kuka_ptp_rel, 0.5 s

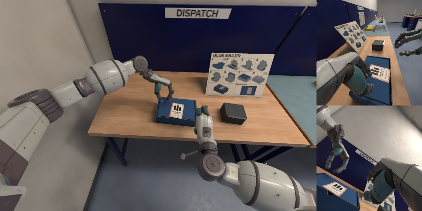R joints 20 56 -65 136 -59 -76 93, 495 -178 164, 82 -7 -57, 57 -5 82, 37, tips 21 30 153, 30 87 155, 5 87 154. L joints 68 34 -71 87 99 -62 -14, 636 -8 135, -40 -16 -90, -45 89 4, 25, tips 21 -35 153, 30 -81 155, 6 -81 154. Torso joints 569. Base. Camera 104 4 695, 65 3 -76, 5 -100 0

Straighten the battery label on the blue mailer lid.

R: GRIP(37.6)
L: PTP_REL {A1 0.02, A2 2.58, A3 0.01, A4 3.67, A5 -2.06, A6 0.32, A7 -17.97}
L: GRIP(25.9)
